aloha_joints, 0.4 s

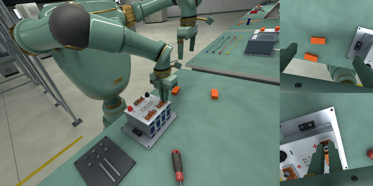R joints 101 -2 -120 86 119 -72 17, 415 45 143, 1 0 -100, 100 -6 1, 10. L joints 114 56 -110 116 -112 100 -153, 412 259 284, 0 0 -100, 0 -100 0, 110. Torso joints 404. Base. Camera 680 -335 504, -61 55 -57, 73 66 -15
[1.997, 0.979, -1.911, 2.029, -1.950, 1.740, -2.670, 1.00, 1.762, -0.040, -2.090, 1.501, 2.080, -1.252, 0.304, 0.09, 0.404, 0.000, 0.000, 0.000]

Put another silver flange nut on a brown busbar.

[1.997, 0.980, -1.911, 2.029, -1.950, 1.740, -2.670, 1.00, 1.848, -0.099, -2.206, 1.499, 2.171, -1.113, 1.097, 0.07, 0.404, 0.000, 0.000, 0.000]
